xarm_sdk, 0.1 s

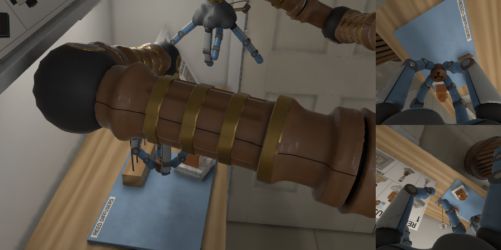R 579 -522 295, 0 0 -100, 0 100 0, 30, tips 0 -25 179, 146 0 158, 0 24 178, -146 0 158. L 592 -146 152, 0 0 -100, 87 50 0, 37, tips 0 28 178, 28 0 179, 0 -28 178, -28 0 179. Camera 269 619 787, 27 -80 -53, -94 -33 2
right.set_servo_cartesian([579.3, -521.8, 295.2, 179.9, -0.2, -180.0])
right.set_gripper_position(128)
right.move_thumb(0.0, -24.9, 178.5)
right.move_index(145.7, 0.0, 157.6)
right.move_middle(0.0, 24.2, 178.4)
right.move_ring(-145.7, 0.0, 157.6)
left.set_servo_cartesian([591.8, -145.8, 152.4, 179.8, 0.1, 119.8])
left.set_gripper_position(159)
left.move_thumb(0.0, 28.3, 178.2)
left.move_index(28.0, 0.2, 178.9)
left.move_middle(0.4, -27.8, 178.4)
left.move_ring(-27.9, 0.0, 179.1)

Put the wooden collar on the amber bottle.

right.set_servo_cartesian([579.4, -521.8, 295.1, 180.0, -0.1, -180.0])
right.set_gripper_position(131)
right.move_thumb(0.0, -25.0, 178.5)
right.move_index(145.7, 0.0, 157.7)
right.move_middle(0.0, 24.5, 178.4)
right.move_ring(-145.7, 0.0, 157.7)
left.set_servo_cartesian([577.4, -180.6, 162.5, 179.9, 0.0, 127.3])
left.set_gripper_position(94)
left.move_thumb(0.0, 19.2, 173.8)
left.move_index(11.8, 0.1, 171.4)
left.move_middle(0.4, -13.8, 172.0)
left.move_ring(-11.7, 0.0, 171.3)
